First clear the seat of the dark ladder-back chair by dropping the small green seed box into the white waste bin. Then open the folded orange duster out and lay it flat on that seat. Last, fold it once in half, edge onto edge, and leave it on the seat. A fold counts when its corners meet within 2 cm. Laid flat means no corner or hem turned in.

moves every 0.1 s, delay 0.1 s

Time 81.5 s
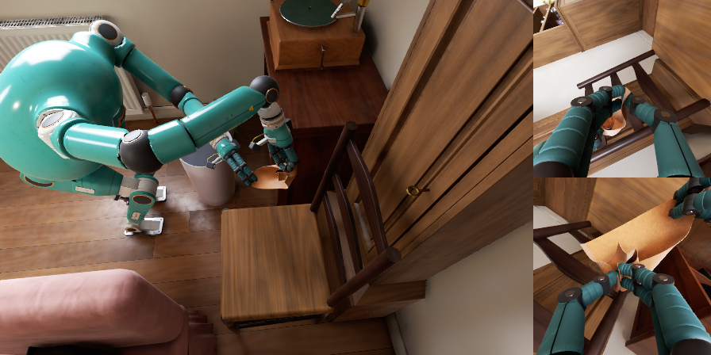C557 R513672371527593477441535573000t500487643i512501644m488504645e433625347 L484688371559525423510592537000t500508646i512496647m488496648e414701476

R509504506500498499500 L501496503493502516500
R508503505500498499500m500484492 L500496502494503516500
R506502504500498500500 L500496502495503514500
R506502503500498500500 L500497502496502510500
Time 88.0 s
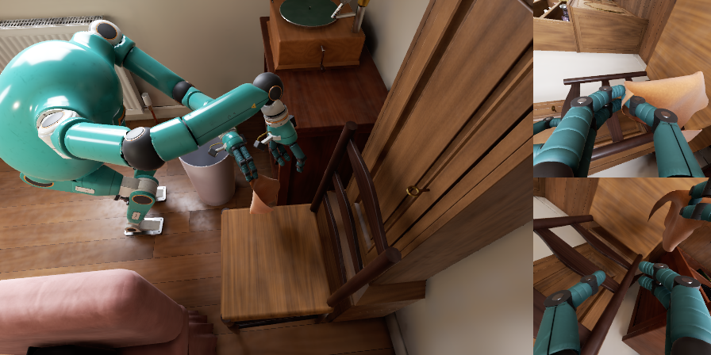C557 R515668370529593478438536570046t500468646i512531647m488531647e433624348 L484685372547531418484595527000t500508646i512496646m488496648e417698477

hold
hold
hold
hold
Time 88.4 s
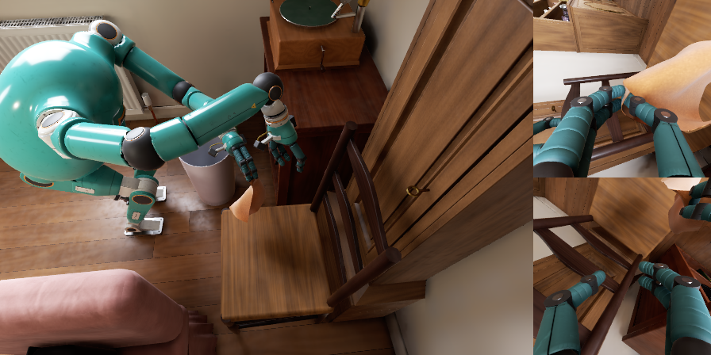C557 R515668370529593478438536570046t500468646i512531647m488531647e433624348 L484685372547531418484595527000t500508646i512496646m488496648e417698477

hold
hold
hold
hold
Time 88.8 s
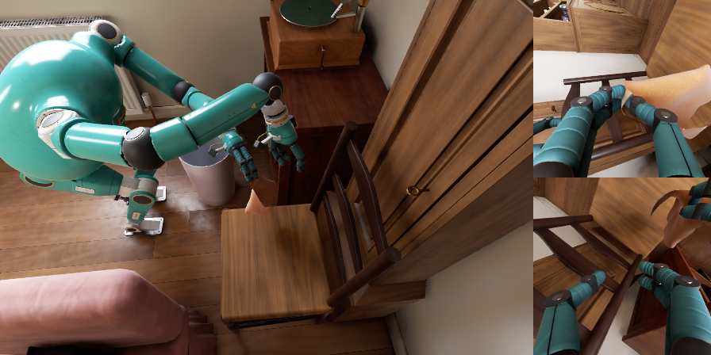C557 R515668370529593478438536570046t500468646i512531647m488531647e433624348 L484685372547531418484595527000t500508646i512496646m488496648e417698477

hold
hold
hold
hold
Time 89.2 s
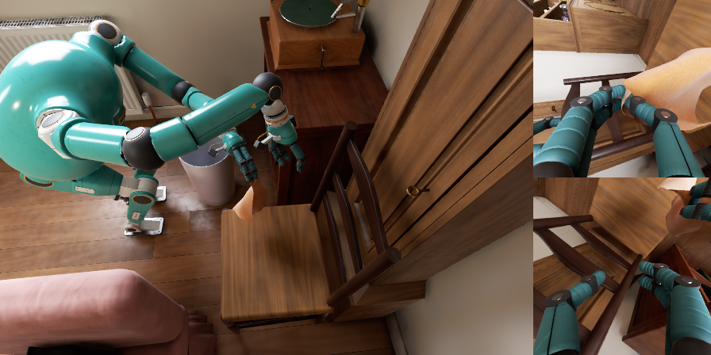C557 R515668370529593478438536570046t500468646i512531647m488531647e433624348 L484685372547531418484595527000t500508646i512496646m488496648e417698477

hold
hold
hold
hold
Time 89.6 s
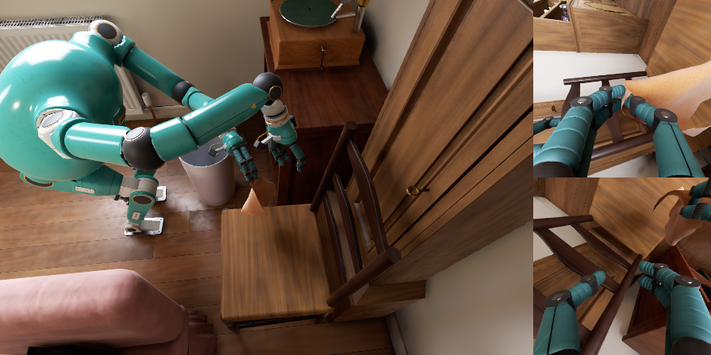C557 R515668370529593478438536570046t500468646i512531647m488531647e433624348 L484685372547531418484595527000t500508646i512496646m488496648e417698477

hold
hold
hold
hold
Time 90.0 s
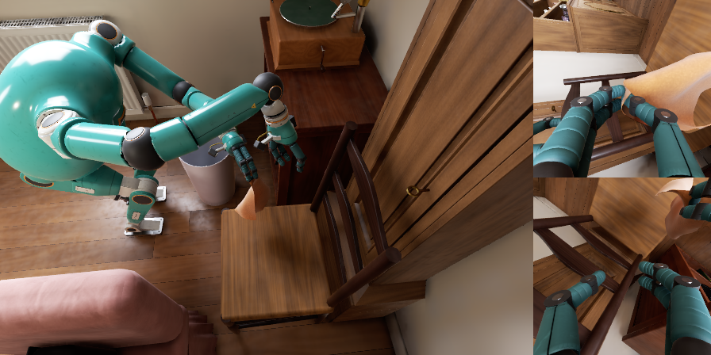C557 R515668370529593478438536570046t500468646i512531647m488531647e433624348 L484685372547531418484595527000t500508646i512496646m488496648e417698477

hold
hold
hold
hold
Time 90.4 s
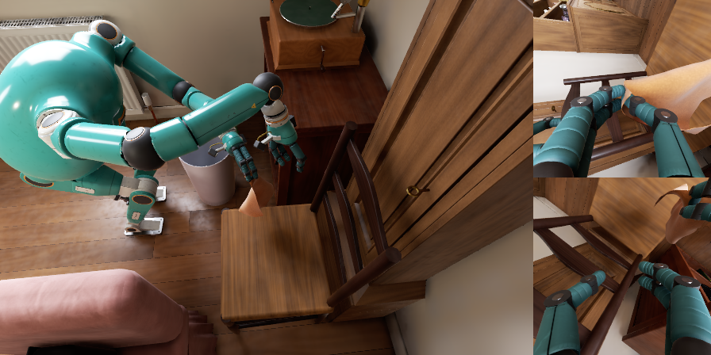C557 R515668370529593478438536570046t500468646i512531647m488531647e433624348 L484685372547531418484595527000t500508646i512496646m488496648e417698477

hold
hold
hold
hold
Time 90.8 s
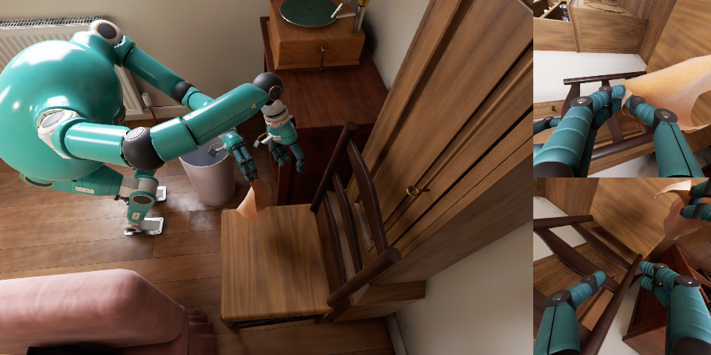C557 R515668370529593478438536570046t500468646i512531647m488531647e433624348 L484685372547531418484595527000t500508646i512496646m488496648e417698477

hold
hold
hold
hold
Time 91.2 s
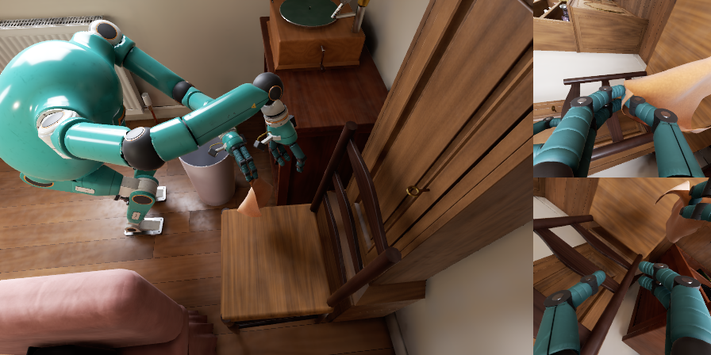C557 R515668370529593478438536570046t500468646i512531647m488531647e433624348 L484685372547531418484595527000t500508646i512496646m488496648e417698477

hold
hold
hold
hold
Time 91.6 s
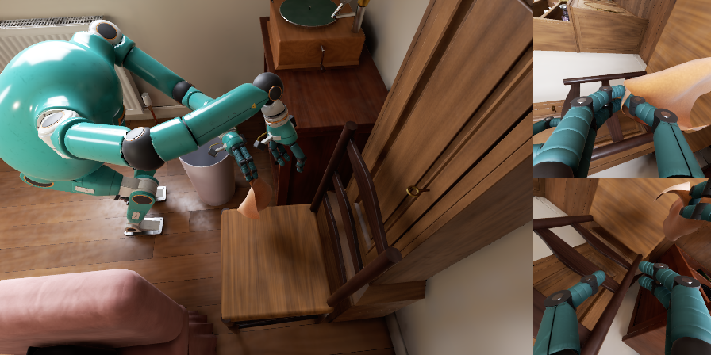C557 R515668370529593478438536570046t500468646i512531647m488531647e433624348 L484685372547531418484595527000t500508646i512496646m488496648e417698477

hold
hold
hold
hold
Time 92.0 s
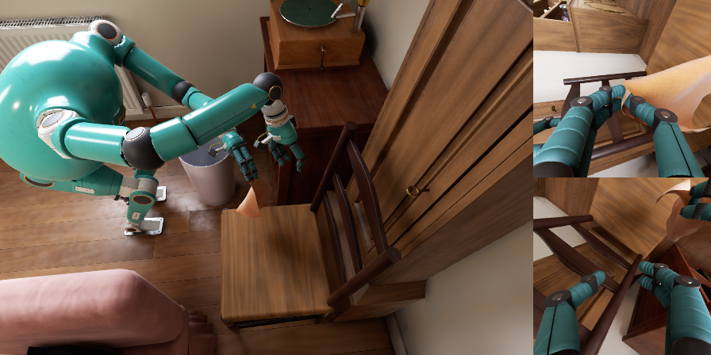C557 R515668370529593478438536570046t500468646i512531647m488531647e433624348 L484685372547531418484595527000t500508646i512496646m488496648e417698477

hold
hold
hold
hold
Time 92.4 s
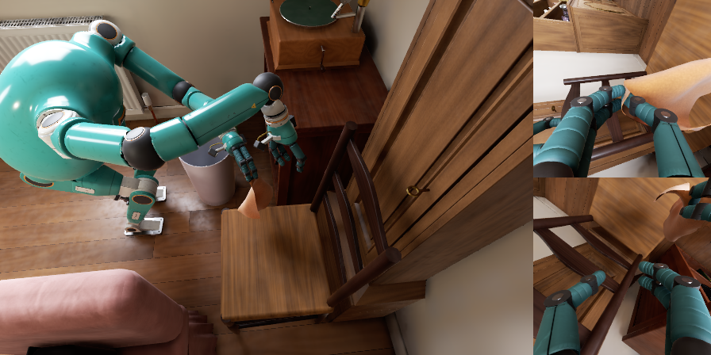C557 R515668370529593478438536570046t500468646i512531647m488531647e433624348 L484685372547531418484595527000t500508646i512496646m488496648e417698477

hold
hold
hold
hold
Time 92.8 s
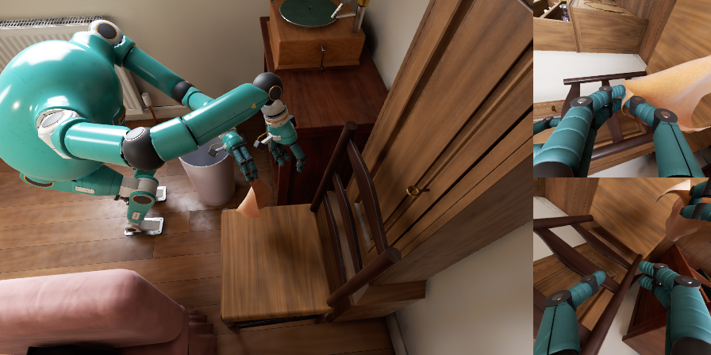C557 R515668370529593478438536570046t500468646i512531647m488531647e433624348 L484685372547531418484595527000t500508646i512496646m488496648e417698477

hold
hold
hold
hold
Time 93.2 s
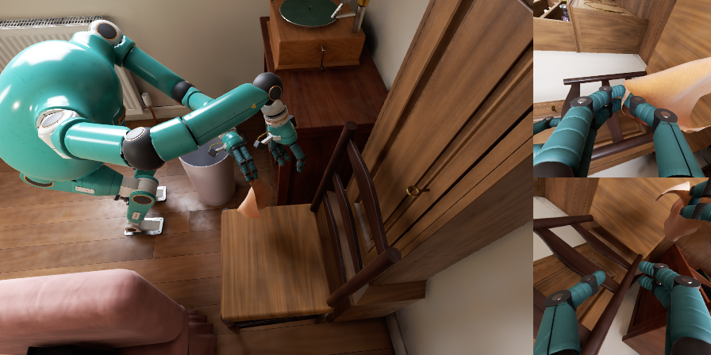C557 R515668370529593478438536570046t500468646i512531647m488531647e433624348 L484685372547531418484595527000t500508646i512496646m488496648e417698477

hold
hold
hold
hold
hold
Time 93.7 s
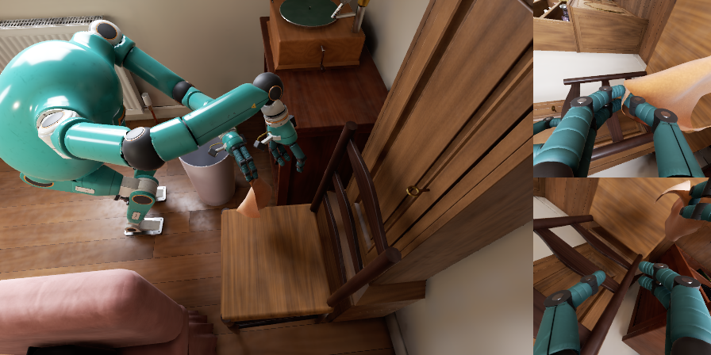C557 R515668370529593478438536570046t500468646i512531647m488531647e433624348 L484685372547531418484595527000t500508646i512496646m488496648e417698477

hold
hold
hold
hold
hold
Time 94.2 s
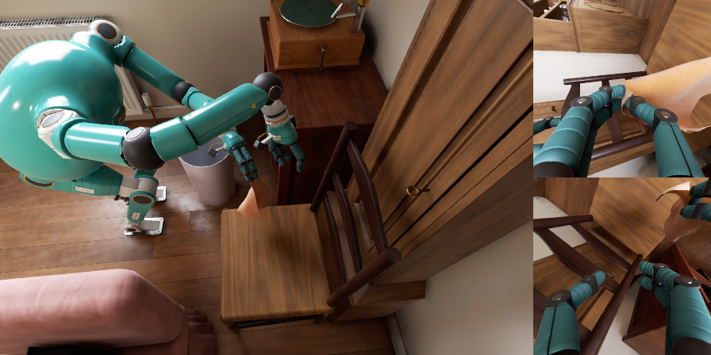C557 R515668370529593478438536570046t500468646i512531647m488531647e433624348 L484685372547531418484595527000t500508646i512496646m488496648e417698477

hold
hold
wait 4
R499501499501499501500 L499500501
R499502497501498501500 L499500502500501500500
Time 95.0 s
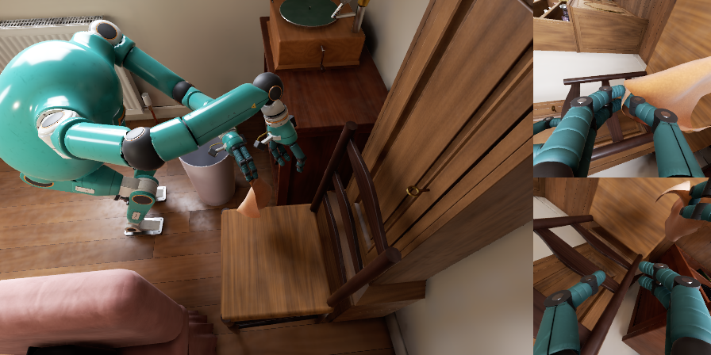C557 R515668370529593478438536570046t500468646i512531647m488531647e433624348 L484685372547531418484595527000t500508646i512496646m488496648e417698477

R499503496501498501500 L499500503500502500500
R499503496502498501500 L498500504500503500500
R498503495502497502500 L497500505500503500500
R497504495503496503500 L497500506500504500500
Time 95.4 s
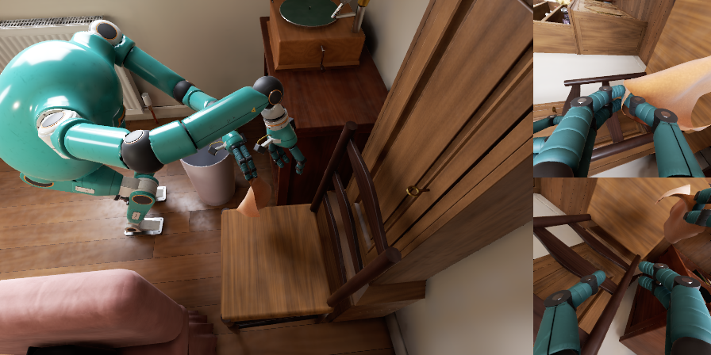C557 R515669369528594481435533569046t500468646i512531647m488531647e432625346 L484685373545531416485595527000t500508646i512496646m488496648e417698480

R497506494504495503500 L496499507500505500500
R496507493504494503500 L496499508500506500500
R494509492505493504500 L495499509500507500500
R493510492506492505500 L494499512500508500500
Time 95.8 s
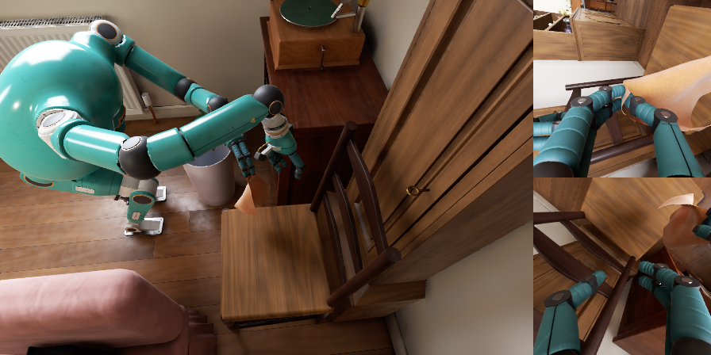C557 R513672366524596489428526565046t500468646i512531647m488531647e431627342 L482685376538531413487595528000t500508646i512497646m488496648e419698484

R491512492507491506500 L492498514500509500500
R489513493507490507500 L492498515500510500500
R487514494508489507500 L492499516500511500500
R485515497509488507500 L491499517500512501500
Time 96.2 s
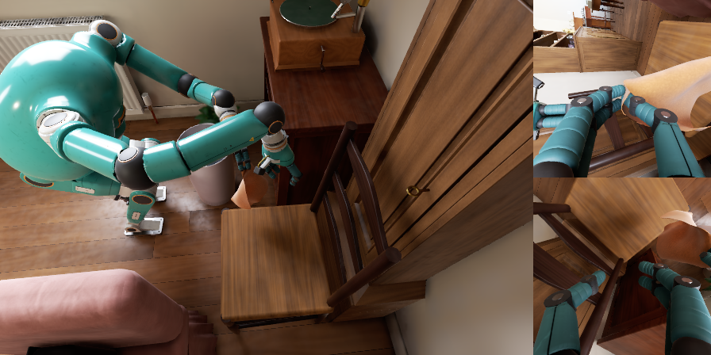C557 R508678363516599501418512556046t500468646i512531647m488531647e429631337 L478684382527531409492595530000t500508646i512497646m488496648e420697491

R482517499509487508500e496508490 L490499518500513501500
R480518502510487509500e496506492 L489499519500514500500
R478519505510487509500 L490499520500514500500
R476519508510486509500 L489498520500514500500
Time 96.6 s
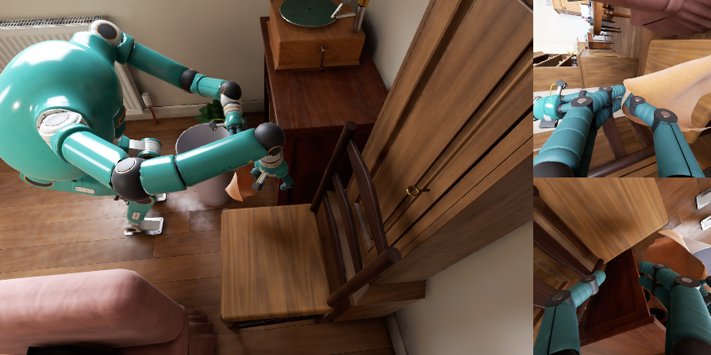C557 R500685364502598517409495540046t500468646i512531647m488531647e427634333 L474684391509531405497595531000t500507646i512497646m488496648e421697497

R474519511510486509500 L489497519500514500500
R473519513510487509500i500501500m500501500 L490498519500514500500
R472518517510487508500 L490498518500513500500
R472518519509488508500 L490498517500512501500
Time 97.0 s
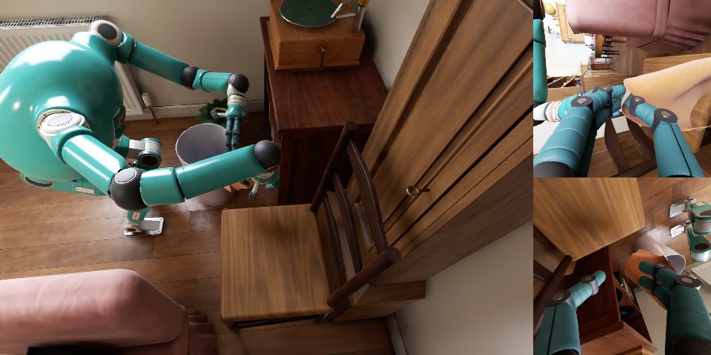C557 R488693369485594530404478519046t500468646i512531647m488531647e426639330 L469683399490531405504595531000t500507646i512497646m488496648e422695500

R472517519508489508500 L491498516500512501500
R473515520508489507500 L492499515500511500500
R475514520507490506500 L492500513500510500500
R478512519506492506500e500504500 L493499512500509500500
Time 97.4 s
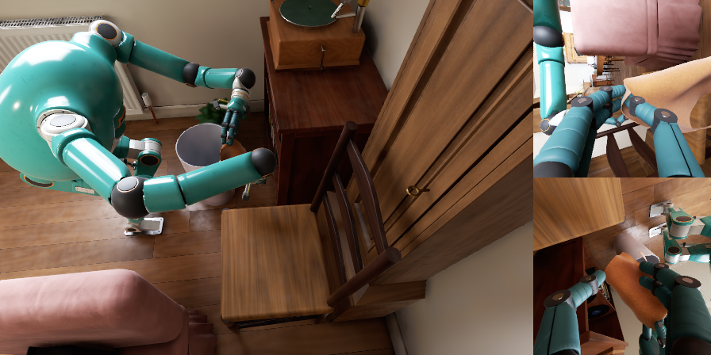C557 R476700378469587537406467500047t500468646i512532647m488532647e425644328 L465682406474531408508595530000t500507646i512497646m488496648e423693501

R480511517506493505500 L495499510500507500500
R483509516505494504500 L496499509500506500500
R485508514504495504500 L496499507500506500500
R487507511503496503500 L496499506500505500500
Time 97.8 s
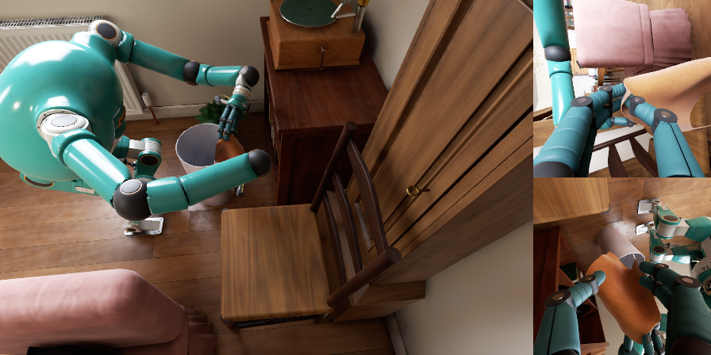C557 R467704386459582540409461488047t500468646i512532647m488532647e426646329 L462682410465531412511595529000t500507646i512497646m488496648e424691501

R490505509503496502500 L497500504500503500500
R492504508502497502500 L498500503500503500500
R493504507501498502500 L498500503
R495503505501499501500 L498500502500502500500
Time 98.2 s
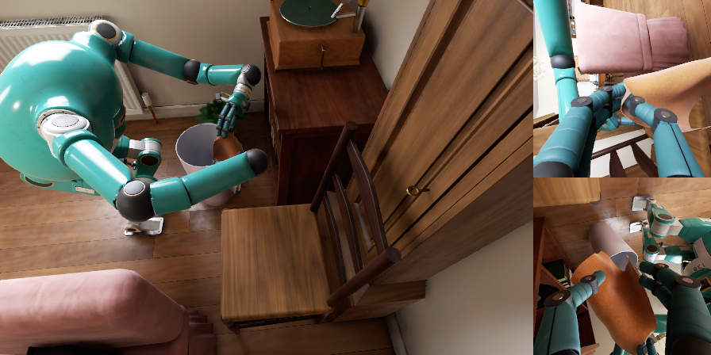C557 R463706390454579541411458482047t500468646i512532647m488532647e426647329 L461682412460531413513595528000t500507646i512497646m488496648e424691501

R497501502501499500500
L500500500
hold
hold
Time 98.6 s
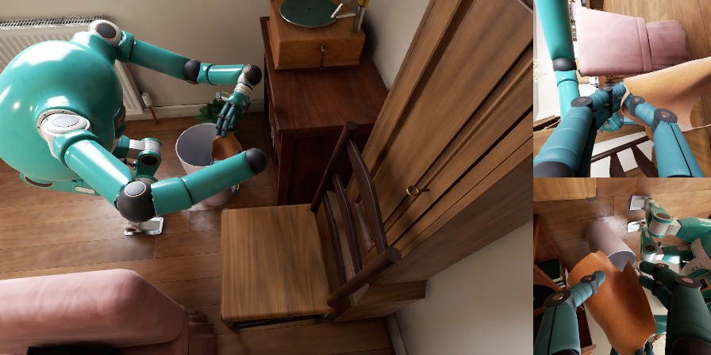C557 R462707391454578541411458480047t500468646i512532647m488532647e426647329 L461682413460531414513595528000t500507646i512497646m488496648e424690501

hold
hold
hold
hold
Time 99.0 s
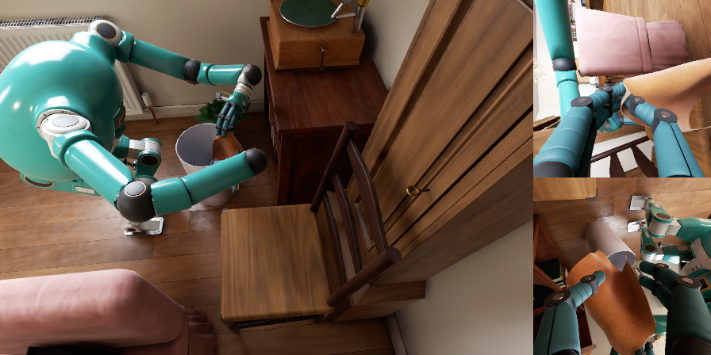C557 R462707391454578541411458480047t500468646i512532647m488532647e426647329 L461682413460531414513595528000t500507646i512497646m488496648e424690501

hold
hold
hold
hold
hold
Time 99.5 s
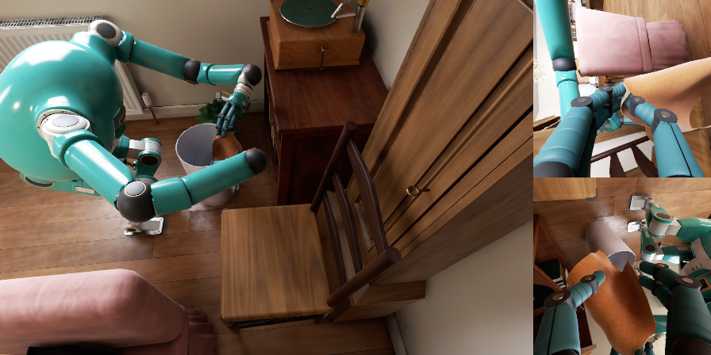C557 R462707391454578541411458480047t500468646i512532647m488532647e426647329 L461682413460531414513595528000t500507646i512497646m488496648e424690501

hold
hold
hold
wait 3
R494502505502497499500
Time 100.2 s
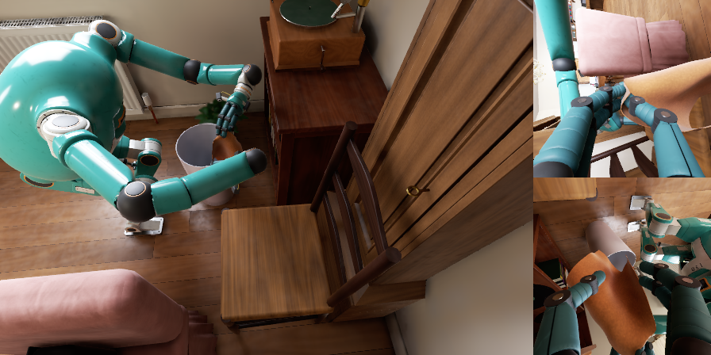C557 R462707391454578541411458480047t500468646i512532647m488532647e426647329 L461682413460531414513595528000t500507646i512497646m488496648e424690501

R488505509504494497500i500499500m500499500
R483507512505492496500
R482508512505491495500t500501500m500499500
R484510511504494497500t500505499i500497500m500497500
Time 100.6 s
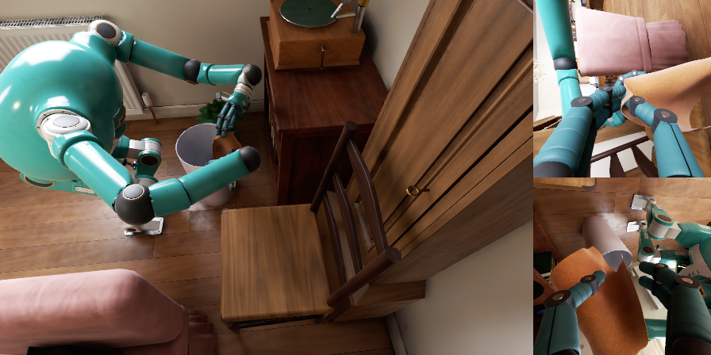C557 R455710395453578541412465468046t500468646i512531647m488531647e424649327 L461682413460531414513595528000t500507646i512497646m488496648e424690501

R488511510502498499500t500503500e499500499
R490513509t500504499i500497500m500497500 Li500517491
R491513508t500501500i500498500m500498500
R491515507500500500500t500503500i500498500m500498500
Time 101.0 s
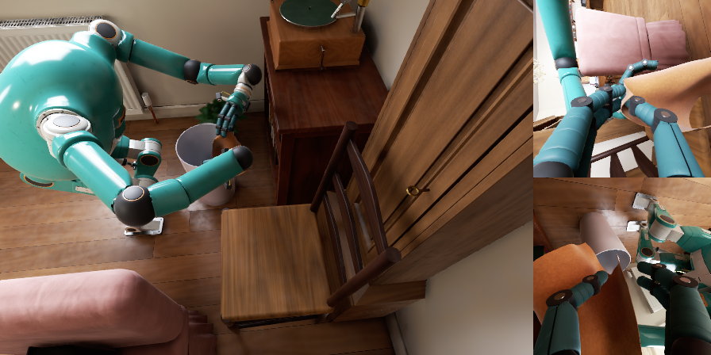C557 R451715399453578542412466466039t500472645i512528647m488528647e424650327 L461682413460531414513595528000t500507646i512497646m488496648e424690501

R493513506t500499500i500499500m500499500
R495508504t500500501
Rt500499500
hold
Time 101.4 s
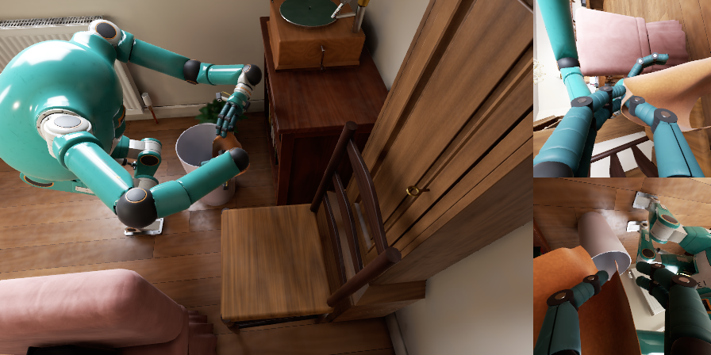C557 R448718401453578542412466466038t500472645i512527647m488527647e424651327 L461682413460531414513595528000t500507646i512497646m488496648e424690501

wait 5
Rt500505500i500495500m500495500
hold
Ri500495500m500495500
Rt500505500i500495500m500495500
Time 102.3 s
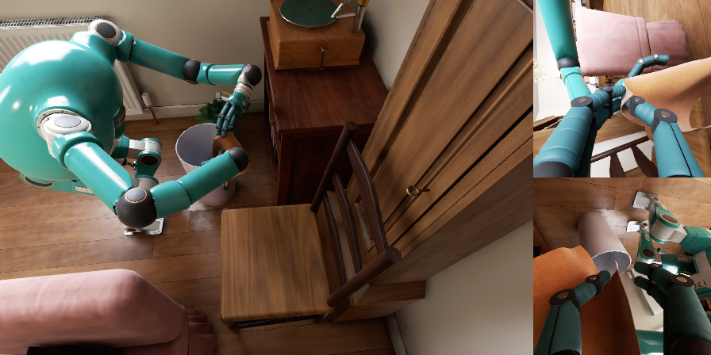C557 R448718401453578542412466466030t500476645i512523647m488523647e424651327 L461682413460531414513595528000t500507646i512497646m488496648e424690501

Rt500505500i500495500m500495500
Rt500505500i500495500m500495500
Rt500505500i500495500m500495500
Rt500505500i500495500m500495500
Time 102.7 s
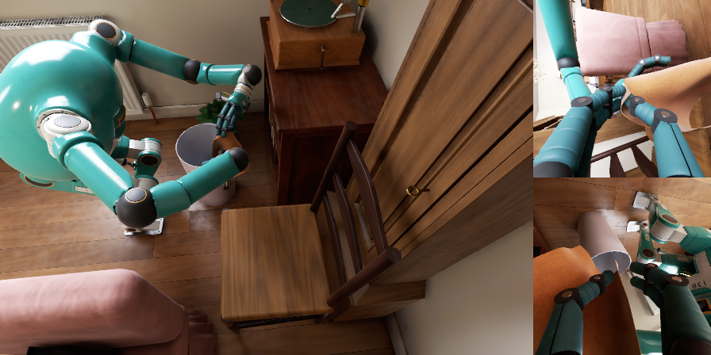C557 R448718401453578542412466466019t500482645i512518647m488518647e424651327 L461682413460531414513595528000t500507646i512497646m488496648e424690501

Rt500505500i500495500m500495500
Rt500505500i500495500m500495500
Rt500505500i500495500m500495500
Rt500505500i500495500m500495500
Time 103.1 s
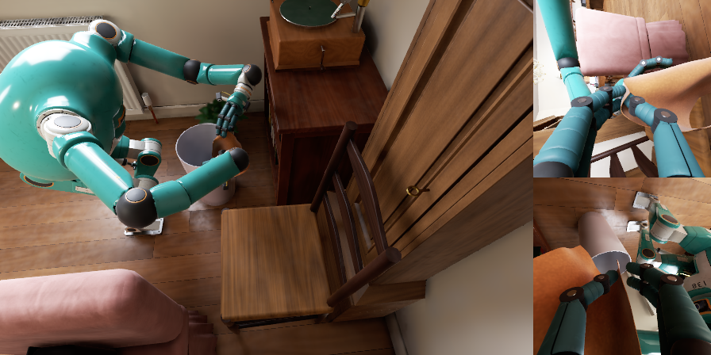C557 R448718401453578542412466466007t500488645i512512647m488512647e424651327 L461682413460531414513595528000t500507646i512497646m488496648e424690501

Rt500505500i500495500m500495500
Rt500505500i500495500m500495500
Rt500504500i500495500m500495500
Rt500505500i500494500m500494500
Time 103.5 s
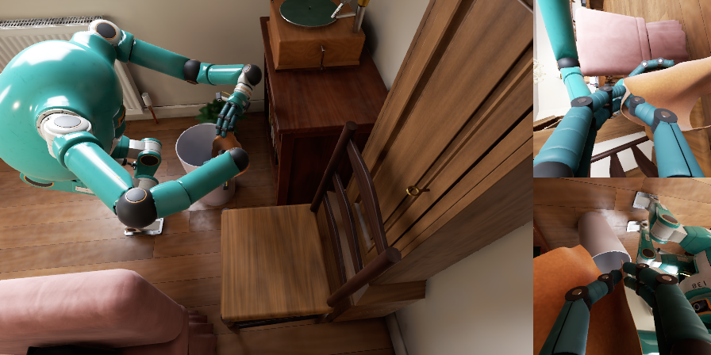C557 R448718401453578542412466466000t500491646i512508647m488508647e424651327 L461682413460531414513595528000t500507646i512497646m488496648e424690501

Rt500506499i500493499m500493499
Rt500502499i500492499m500492499
Rt500511495i500491496m500490496
Rt500521489i500484492m500483492
Rt500530483i500478488m500478488
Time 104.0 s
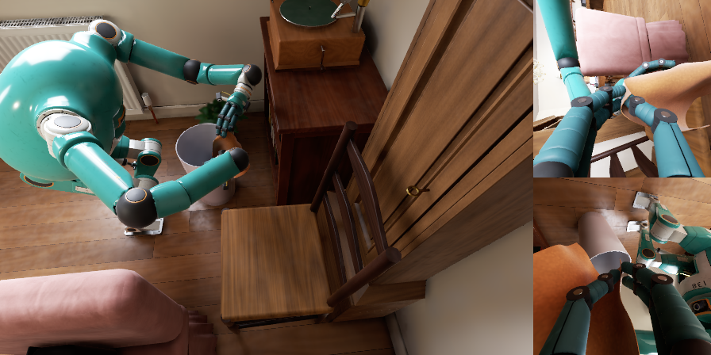C557 R448718401453578542412466466000t500490647i512506648m488506649e424651327 L461682413460531414513595528000t500507646i512497646m488496648e424690501

Ri500478488
hold
Rm500477487
hold
hold
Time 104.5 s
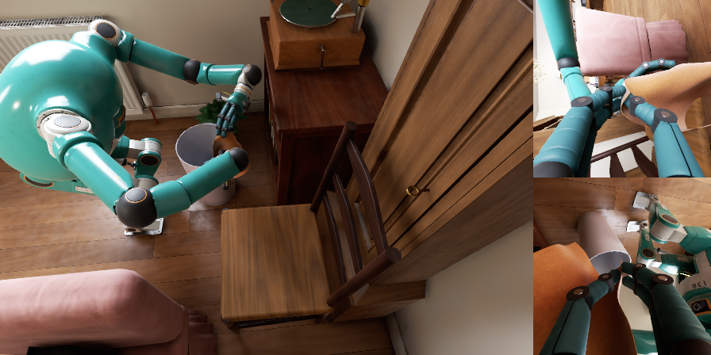C557 R448718401453578542412466466000t500490647i512506648m488507649e424651327 L461682413460531414513595528000t500507646i512497646m488496648e424690501

hold
hold
hold
hold
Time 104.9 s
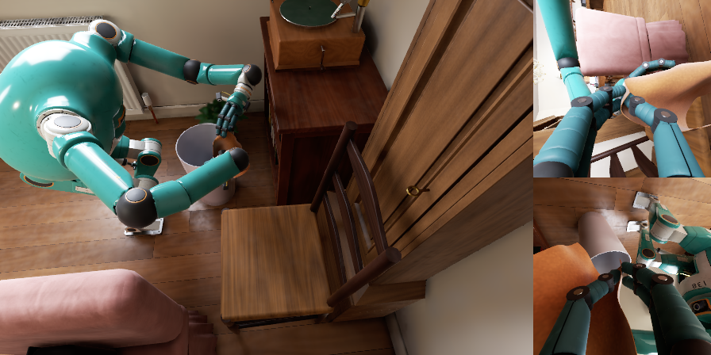C557 R448718401453578542412466466000t500490647i512506648m488507648e424651327 L461682413460531414513595528000t500507646i512497646m488496648e424690501

hold
hold
hold
hold
hold
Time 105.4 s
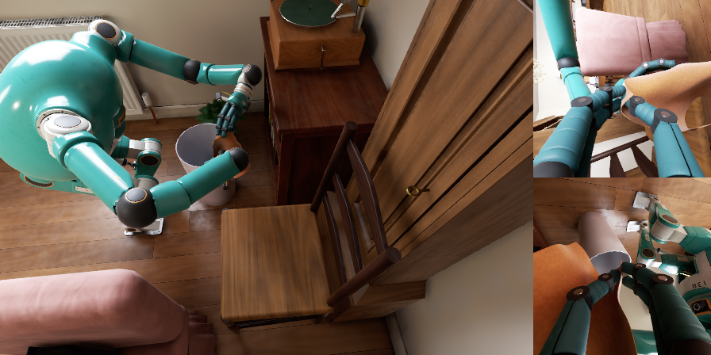C557 R448718401453578542412466466000t500490647i512506648m488507648e424651327 L461682413460531414513595528000t500507646i512497646m488496648e424690501

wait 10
Re502491503
R500500501e503487504
Re503483505
Re503485505
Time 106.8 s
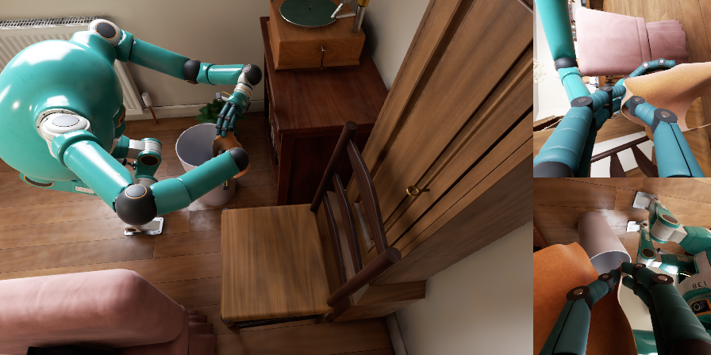C557 R448719401453578542412466466000t500490647i512506648m488507648e425646328 L461682413460531414513595528000t500507646i512497646m488496648e424691501

Re502484505 L500499500500500500500
Re503486506
Re504484508
Re504484508
